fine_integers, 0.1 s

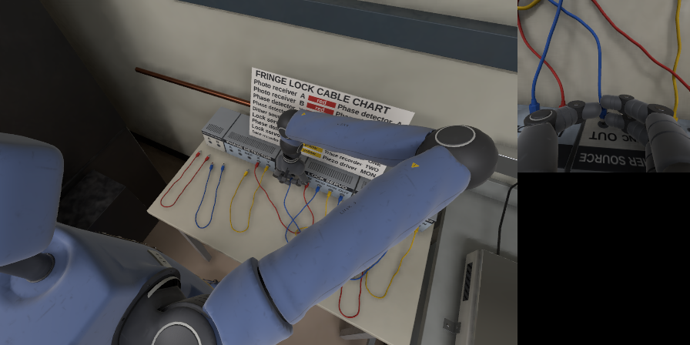R 670 -158 45, 4 0 -100, -4 100 0, 1, tips 0 -15 160, 15 4 158, -15 13 161. Base. Camera 135 -369 1001, 45 31 -84, 47 -88 -7
66982,-15819,4479,-646,30965,-42,114,0,-1518,15982,1517,403,15824,-1517,1288,16062,0,0,0

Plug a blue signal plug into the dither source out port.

67189,-15605,4204,-618,30927,2,0,0,275,14767,1517,-735,15168,-1517,-177,15236,24,1,3
